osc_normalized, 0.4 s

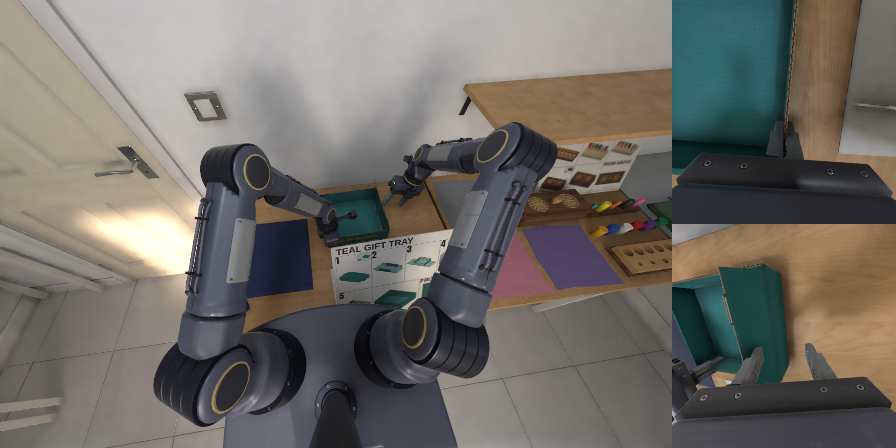R 538 -299 107, -1 31 -95, 2 -95 -31, 59. L 443 -69 32, 1 -21 -98, -100 -2 0, 2. Base. Head -8 58. Camera 42 -11 808, 52 -7 -85, -14 -99 0

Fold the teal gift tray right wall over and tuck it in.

[-0.004, 0.130, -0.101, 0.189, -0.001, 0.002, -0.16, 0.000, 0.000, 0.000, 0.000, 0.000, 0.000, 1.00, 0.000, 0.000, 0.000, 0.000, 0.000]
